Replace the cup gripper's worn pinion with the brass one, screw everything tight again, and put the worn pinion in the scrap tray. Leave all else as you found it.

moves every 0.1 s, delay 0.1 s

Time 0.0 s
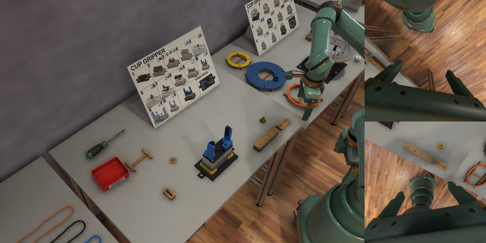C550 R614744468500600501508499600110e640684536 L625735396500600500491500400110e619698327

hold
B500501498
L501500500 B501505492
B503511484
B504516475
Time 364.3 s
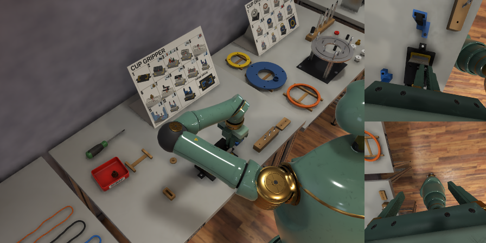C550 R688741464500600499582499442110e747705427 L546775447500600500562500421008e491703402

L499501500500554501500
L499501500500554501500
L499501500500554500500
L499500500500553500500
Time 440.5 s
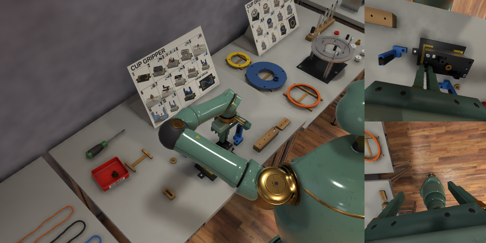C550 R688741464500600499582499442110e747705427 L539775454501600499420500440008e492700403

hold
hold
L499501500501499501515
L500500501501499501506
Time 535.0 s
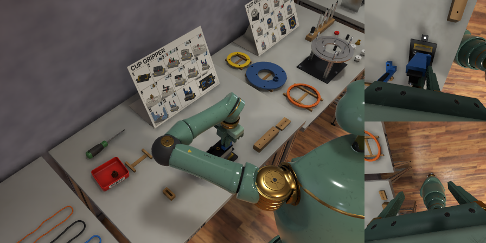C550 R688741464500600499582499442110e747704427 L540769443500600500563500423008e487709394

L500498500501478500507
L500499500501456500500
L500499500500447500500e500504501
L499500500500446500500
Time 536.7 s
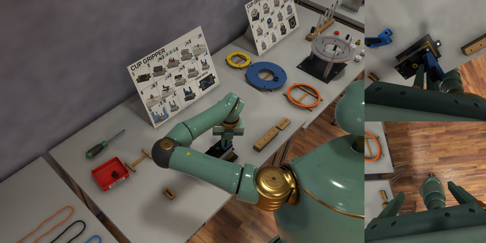C550 R688741464500600499582499442110e747705427 L540768443500600500599500487008e487712394

L500500500500554500500
L500500500500550500500
L500500500500531500500
L499499500501507500514
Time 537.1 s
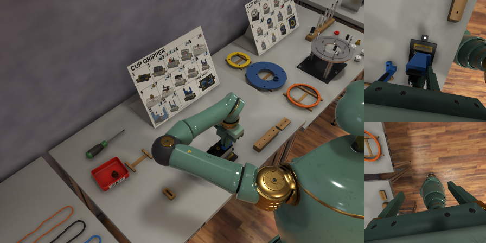C550 R688741464500600499582499442110e747705427 L540768443500600500563500423008e487709394

L499499500501478500507
L500499500500456500500e500502500
L500499499500448500500
L500500499500446500500
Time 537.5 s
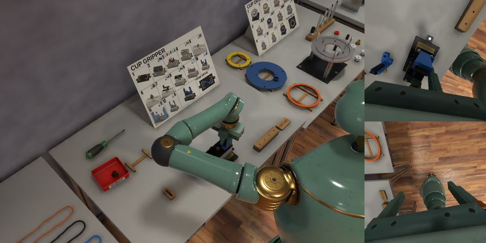C550 R688741464500600499582499442110e747705427 L540768443500600500589500455015e487710394

L500501499500446500500
L500500500500450500500
L501500500500469500500
L501500500500494500485
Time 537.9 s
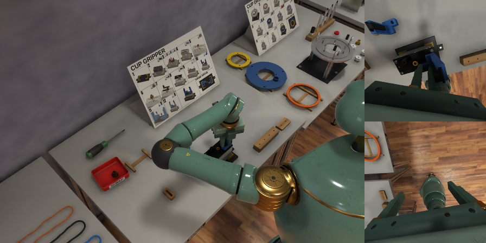C550 R688741464500600499582499442110e747705427 L540768443500600500596500529015e487713394

L500500499500522500500
L500500499500544500500
L500500499500553501500
L499500499500553501500
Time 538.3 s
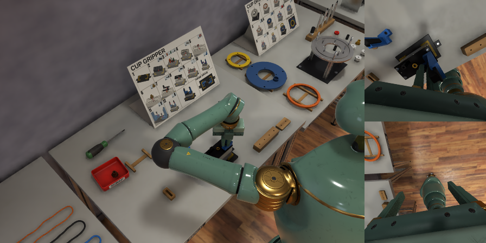C550 R688741464500600499582499442110e747705427 L540769443500600500599500487008e487712394

L499500500500553500500
L500500500500550500500
L500499500500531500500
L500498501500507500514
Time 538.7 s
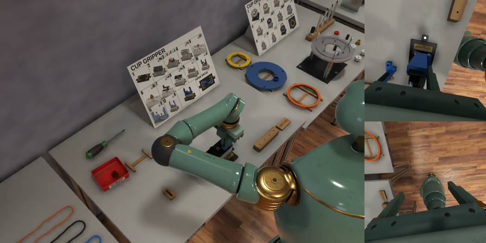C550 R688741464500600499582499442110e747705427 L540769443500600500563500423008e487709394

L500498501500478500507
L500499500500456500500
L500500499500447500500e500504500
L500501499500446500500
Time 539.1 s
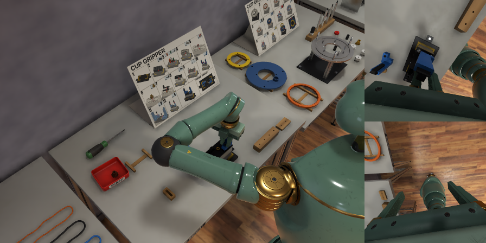C550 R688741464500600499582499442110e747705427 L540768443500600500589500455015e487710394

L500500500500446500500
L500500499500450500500
L500500499500469500500
L500500500500494500485
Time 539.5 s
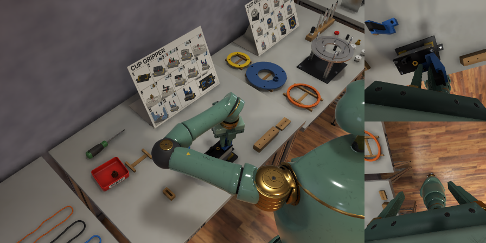C550 R688741464500600499582499442110e747705427 L540768443500600500596500529015e487713394

L500500500500522500500
L500500500500544500500
L500500499501552501500
L500500499501553500500
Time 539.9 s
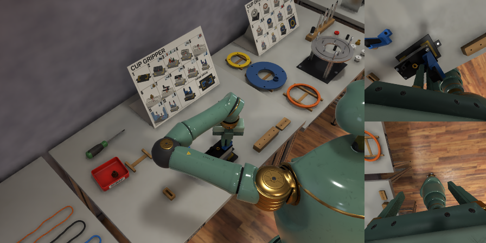C550 R688741464500600499582499442110e747705427 L540769443500600500599500487008e487712394

L500500499500554500500
L500500500500550500500
L500499500500530500500
L500498500500507500515
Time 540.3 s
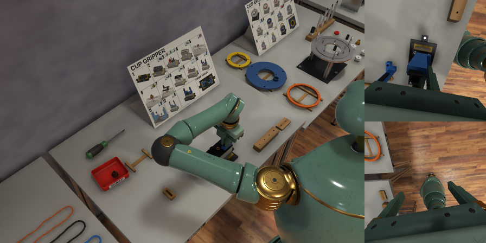C550 R688741464500600499582499442110e747705427 L540769443500600500564500423008e487709394

L500498500500479500507
L500499499500456500500
L499500500500447500500e500504500
L499501500500446500500
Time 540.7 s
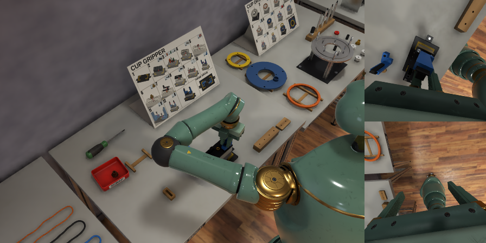C550 R688741464500600499582499442110e747705427 L540768443500600500589500455015e487710394

L500500500500447500500
L501500499500450500500
L500500499500469500500
L500500500500490501500
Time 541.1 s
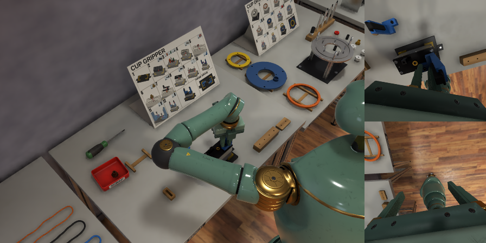C550 R688741464500600499582499442110e747705427 L541768443500600500596500529015e487713394

L500500500
hold
hold
L500500499500523500485
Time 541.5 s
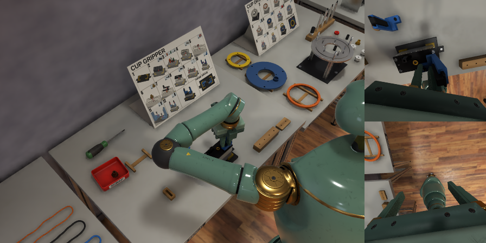C550 R688741464500600499582499442110e747705427 L540769443499600500595501532015e487713394

L500500500500546500500
L500499500500554500500
L500499500500554500500
L500500500500554500500
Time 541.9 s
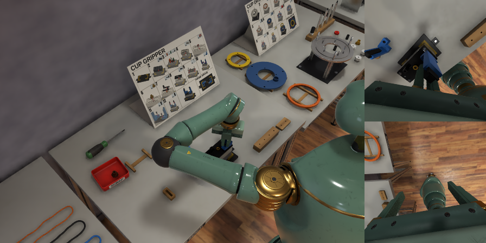C550 R688741464500600499582499442110e747705427 L540769443500600500595500467008e487711394

L500499500500550500500
L500499500500530500500
L499498500500506500514
L500498500500479500507
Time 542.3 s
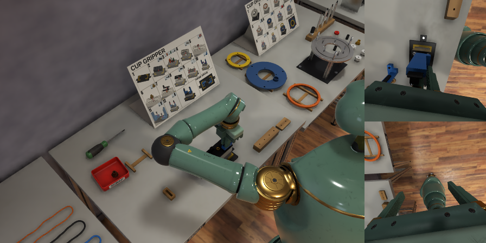C550 R688741464500600499582499442110e747705427 L540769443500600500561500421008e487709394

L500499500500457500500
L500500500500447500500
L500501500500446500500e500505500
L500501499500446500500
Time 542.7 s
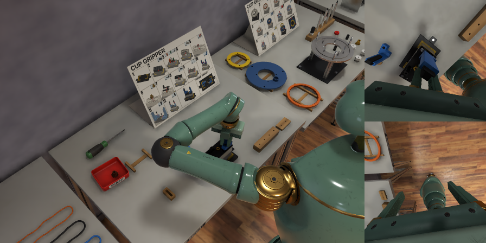C550 R688741464500600499582499442110e747705427 L540768443500600500596500474015e487711394

L500500499500449500500
L500500500500469500500
L500500500500493501485
L501500499500522501500
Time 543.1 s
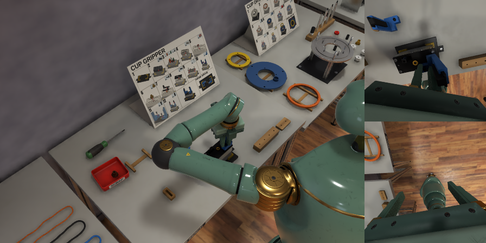C550 R688741464500600499582499442110e747705427 L540769443500600500595500531015e487714394

L501499499500544500500
L500499500500553500500
L500499500500554500500
L500499500500553500500
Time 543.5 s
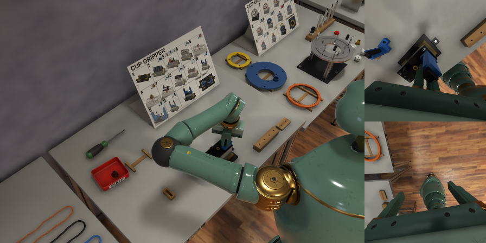C550 R688741464500600499582499442110e747705427 L540769443499600500595501467008e487711394

L500499500500551500500
L500499500500531500500
L499498500500506500515
L499498500500478500507
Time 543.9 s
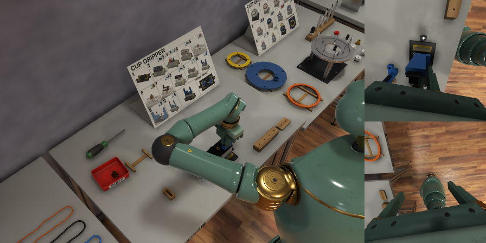C550 R688741464500600499582499442110e747705427 L540768443500600500561500421008e487709395

L500499499500456500500
L500500499500448500500
L500500499500446500500e500505500
L500501500500445500500
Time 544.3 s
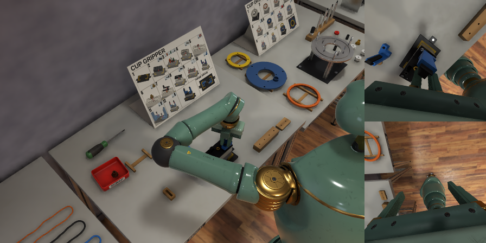C550 R688741464500600499582499442110e747705427 L540768443500600500596500474015e487711394

L500501500500450500500
L500500499500470500500
L500500499500493500485
L500500499500522501500
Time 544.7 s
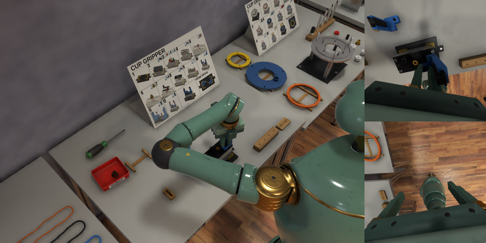C550 R688741464500600499582499442110e747705427 L540768443500600500595500531015e487714394

L500500500500544501500
L500500500500553500500
L500500499500554500500
L500500500500554500500
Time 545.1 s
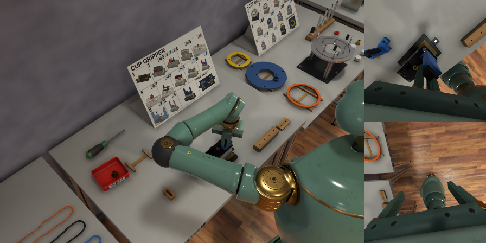C550 R688741464500600499582499442110e747705427 L540769443500600500594500467008e487711394

L500500500500550500500
L500499500500530500500
L500498500500506500514
L500498500500478500507
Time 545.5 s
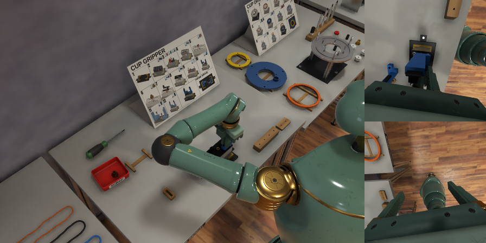C550 R688741464501600499582499442110e747705427 L540769443500600500561500421008e487709394

L500499500501456500500e499503498
L500500499501448500500
L500500499500446500500
L500501500500446500500
